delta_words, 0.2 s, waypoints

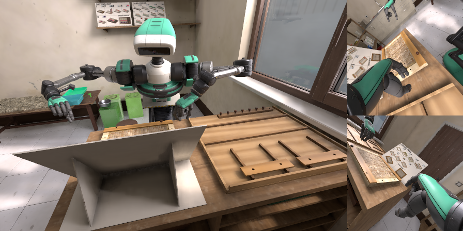R -510 362 643, 35 88 -33, 63 -48 -60, 50, tips 15 2 124, 15 91 125, 6 44 74, -9 40 66, -21 40 59. L 32 392 669, -1 100 -1, 98 1 19, 25, tips 15 -27 124, 24 -67 126, 7 -67 125, -10 -40 66, -21 -39 60. Base. Camera 476, -2 49 87, 100 4 0

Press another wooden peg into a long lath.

R right 0 tipaway 0 close 1t500500500i500500500m500500500r500500500l500500500 L right 52 down 1 near 12 ccw 1 open 1i500499500r500500500l500500500 B500500500
